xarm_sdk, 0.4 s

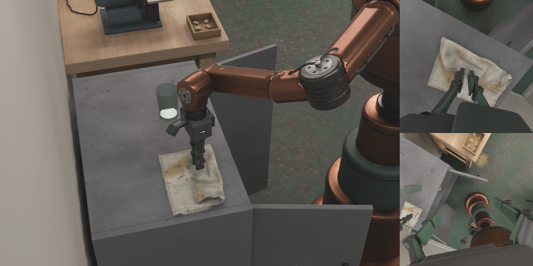R 502 94 1326, 0 0 -100, 0 -100 0, 138. L 387 662 944, -1 0 -100, -82 58 1, 12. Camera -309 1710 2177, 41 -62 -67, -85 -53 -3
right.set_servo_cartesian([501.7, 94.1, 1326.0, -180.0, 0.1, 0.0])
right.set_gripper_position(850)
left.set_servo_cartesian([386.8, 661.6, 943.7, 179.4, -0.4, -125.1])
left.set_gripper_position(75)

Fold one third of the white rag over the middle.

right.set_servo_cartesian([501.7, 94.0, 1326.0, -179.9, 0.1, 0.0])
left.set_servo_cartesian([384.5, 662.1, 925.6, 179.4, -0.5, -129.1])
